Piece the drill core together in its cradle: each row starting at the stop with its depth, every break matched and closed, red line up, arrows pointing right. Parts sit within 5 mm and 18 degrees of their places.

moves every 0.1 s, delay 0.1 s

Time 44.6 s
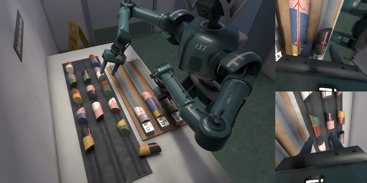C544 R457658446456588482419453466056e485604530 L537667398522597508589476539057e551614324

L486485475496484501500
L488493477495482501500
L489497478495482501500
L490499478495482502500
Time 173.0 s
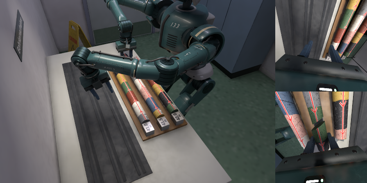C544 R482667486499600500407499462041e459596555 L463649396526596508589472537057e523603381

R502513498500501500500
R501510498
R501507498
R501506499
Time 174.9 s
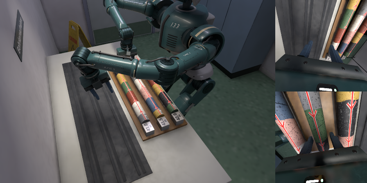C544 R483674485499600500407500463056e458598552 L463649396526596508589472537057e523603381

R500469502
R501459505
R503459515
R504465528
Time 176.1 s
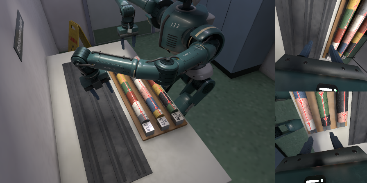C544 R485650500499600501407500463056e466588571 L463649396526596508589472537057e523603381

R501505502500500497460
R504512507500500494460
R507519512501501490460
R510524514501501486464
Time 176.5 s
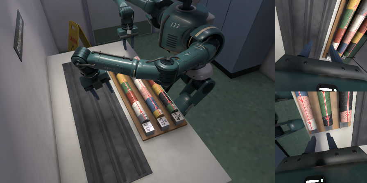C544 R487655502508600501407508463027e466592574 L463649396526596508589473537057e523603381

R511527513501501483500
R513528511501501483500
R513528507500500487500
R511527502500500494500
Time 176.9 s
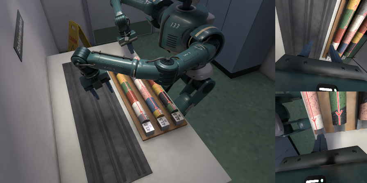C544 R492667507531595502411529464000e466603579 L463649396526596508589473537057e523603381

R509522500
R507515498500500500500
R504509498
hold
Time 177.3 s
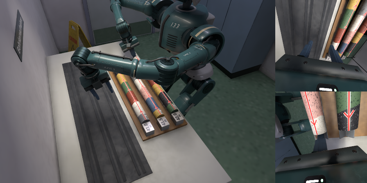C544 R495674506532595502412531465000e465606577 L463649396526596508589473537057e523603381

hold
R500500500
R501500499e499497498
R501500497e498496497
R501500496
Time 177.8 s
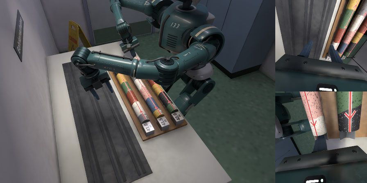C544 R495674506532595502412531465000e464606577 L463649397526596508589472537057e523603381

R501500497
R501500497
R501500498
R501500498
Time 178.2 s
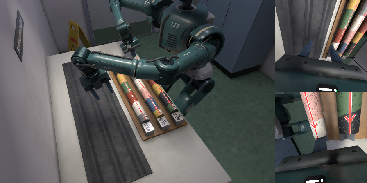C544 R496674505532595502412531465000e463605575 L463649397526596508589472537057e523603381

R501500497
hold
R501500497
hold
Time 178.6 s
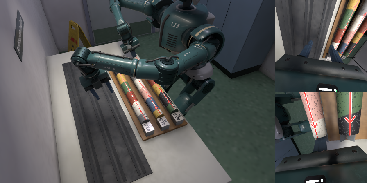C544 R496674504532595502412531465000e463605574 L463649397526596508589473537057e523603381

hold
R501498499
R500496500
R499495501
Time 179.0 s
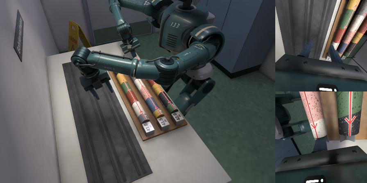C544 R496674504532595503412531465000e463605574 L463649397526596508589473537057e523603381

R499496501
R500498501
hold
hold
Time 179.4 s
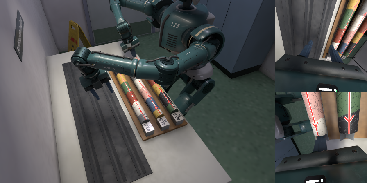C544 R496673505532595502412531465000e464605575 L463649396526596508589473537057e523603381

R493485505500500500540
R485470509500500500540
R479459508500500500540
R478455504500500500540
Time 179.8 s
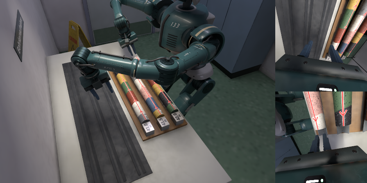C544 R492664507532595502412531465017e466602579 L463649397526596508589473537057e523603381

R480458502501500500534e506483504
R484466501e504485500
R491481500
hold
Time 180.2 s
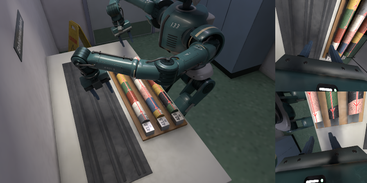C544 R484647508532595502412530465053e469596582 L463649396526596508589472537057e523604381

R500500500
hold
hold
hold
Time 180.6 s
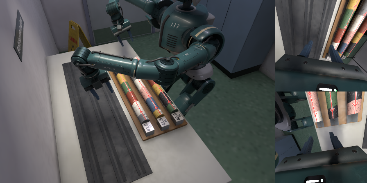C544 R484647508532595502412531465056e469595581 L463649396526596508589473537057e523603381

hold
hold
hold
hold
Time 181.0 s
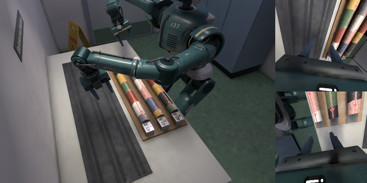C544 R484647508532595502412531465056e469595581 L463649396526596508589473537057e523604381

done
